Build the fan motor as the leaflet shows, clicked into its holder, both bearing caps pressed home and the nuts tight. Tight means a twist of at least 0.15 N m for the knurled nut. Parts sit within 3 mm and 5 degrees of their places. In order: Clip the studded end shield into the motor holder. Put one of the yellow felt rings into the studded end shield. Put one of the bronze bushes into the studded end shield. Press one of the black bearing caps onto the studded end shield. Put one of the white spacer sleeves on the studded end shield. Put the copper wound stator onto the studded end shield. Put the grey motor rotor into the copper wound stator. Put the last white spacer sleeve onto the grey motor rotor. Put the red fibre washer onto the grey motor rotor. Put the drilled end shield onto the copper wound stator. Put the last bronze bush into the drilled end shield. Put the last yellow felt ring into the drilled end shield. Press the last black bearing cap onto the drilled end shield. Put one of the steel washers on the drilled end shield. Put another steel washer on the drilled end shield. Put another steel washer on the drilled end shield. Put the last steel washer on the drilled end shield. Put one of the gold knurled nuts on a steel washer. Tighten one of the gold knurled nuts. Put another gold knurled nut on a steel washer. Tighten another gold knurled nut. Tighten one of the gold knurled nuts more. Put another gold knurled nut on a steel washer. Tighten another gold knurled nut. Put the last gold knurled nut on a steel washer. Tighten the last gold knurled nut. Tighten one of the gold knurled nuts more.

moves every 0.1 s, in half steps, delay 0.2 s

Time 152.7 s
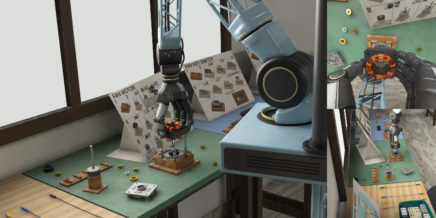C517 R501645669500600501565499576078t500447676i530548678m500548678r470548678e514481603

R499498498
hold
R502496499
R502496499
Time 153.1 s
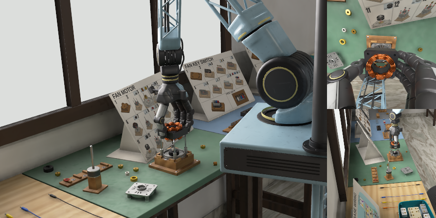C517 R501646669500600501565499576078t500447676i530548678m500548678r470548678e513481603

R500498500
R500498500
hold
R501494497
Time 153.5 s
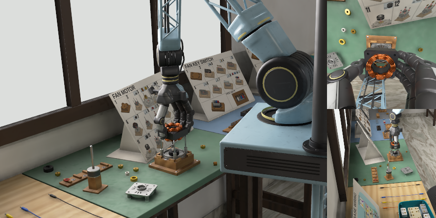C517 R501647669500600501565499576078t500447676i530548678m500548678r470548678e513481604

hold
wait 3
R500496500
R500500500
R500502500
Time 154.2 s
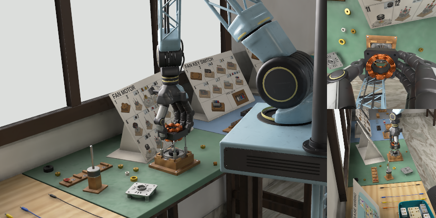C517 R501647669500600501565499576078t500447676i530548678m500548678r470548678e513482604

R502504499
R502504499
R500504500
R500504500
